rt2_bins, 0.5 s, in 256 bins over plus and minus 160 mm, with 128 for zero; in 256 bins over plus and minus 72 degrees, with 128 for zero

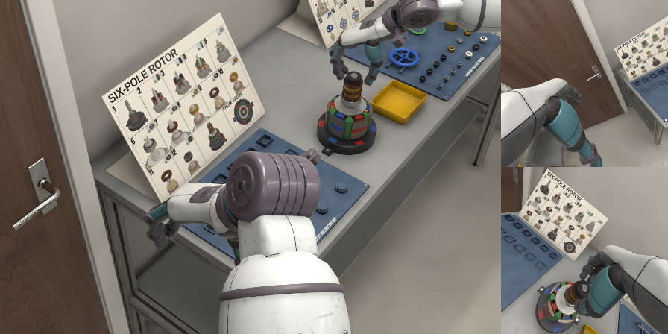R 682 -433 194, -1 -2 -100, 100 4 -1, 48, tips 22 24 154, 34 92 155, 9 92 155. L 585 356 437, 0 0 -100, -100 0 0, 119, tips 21 14 152, 30 -130 154, 6 -130 154. Camera 219 851 1242, 36 -60 -72, -86 -51 0

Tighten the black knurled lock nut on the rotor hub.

0 128 127 128 128 128 194 153 128 128 128 128 128 128 128 128 128 128 128 128 128 128 128 0 128 128 128 128 128 128 128 128 128
